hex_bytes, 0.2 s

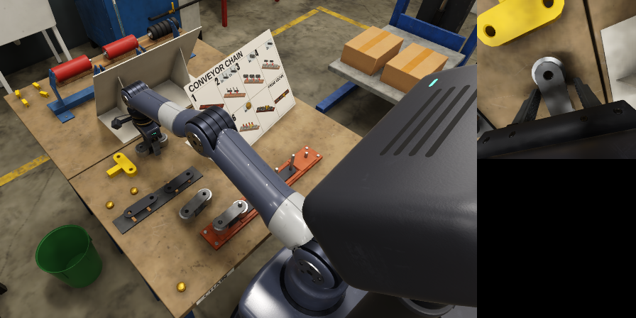R -301 843 761, 0 100 1, -63 -1 77, 62. Base. Camera 858, 0 77 64, 100 0 0

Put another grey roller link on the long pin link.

800800800800800800CCF800800800
